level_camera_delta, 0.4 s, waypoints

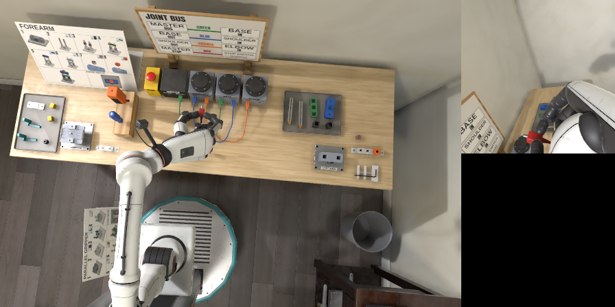R -87 965 259, 10 64 76, 99 1 -14, 2, tips 24 50 154, 26 81 157, 9 64 89, -14 61 79, -31 60 72. Base. Camera 2205, 0 99 14, 100 0 0

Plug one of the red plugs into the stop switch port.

R500511499499500500499t503522489i505478487m500500500r500500500l501500500 B500500500
